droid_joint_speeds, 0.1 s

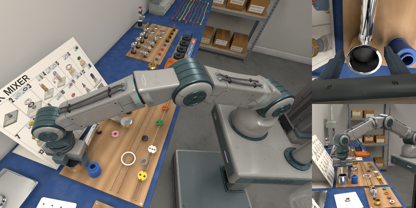R joints -18 63 -7 49 7 68 110, 729 185 41, 0 0 -100, -99 13 0, 69. Torso joints 530. Camera 499 431 641, -6 -66 -75, -100 -1 9

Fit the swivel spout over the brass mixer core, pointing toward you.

[0.00, 0.00, 0.00, 0.00, 0.00, 0.00, 0.00, 0.64, 0.000]
